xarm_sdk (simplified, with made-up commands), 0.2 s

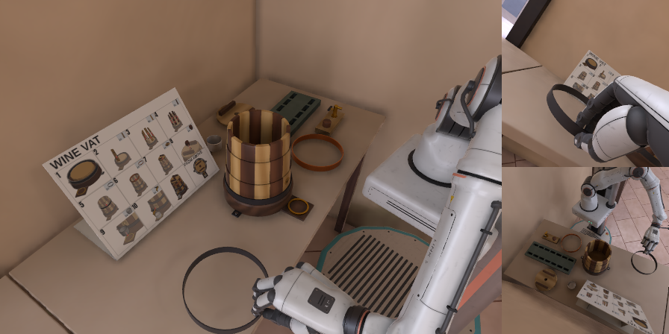R 135 628 832, 53 11 -84, 82 17 54, 0, tips 22 57 176, 34 76 178, 10 77 178, -15 61 79, -31 59 72. Camera -69 865 1533, 53 -51 -68, -69 -72 0
arm.set_servo_cartesian([134.6, 627.8, 831.6, 147.4, 0.1, 101.7])
arm.set_gripper_position(0)
arm.move_thumb(21.8, 56.6, 175.9)
arm.move_index(34.5, 75.5, 178.0)
arm.move_middle(10.3, 77.5, 178.0)
arm.move_ring(-14.6, 60.8, 79.0)
arm.move_little(-31.2, 59.5, 71.9)

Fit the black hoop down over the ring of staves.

arm.set_servo_cartesian([136.3, 622.3, 858.9, 147.2, 0.1, 101.1])
arm.move_thumb(25.4, 88.7, 162.2)
arm.move_index(29.9, 58.6, 170.9)
arm.move_middle(8.0, 62.2, 170.1)
arm.move_ring(-15.0, 61.4, 78.7)
arm.move_little(-30.5, 59.4, 71.8)
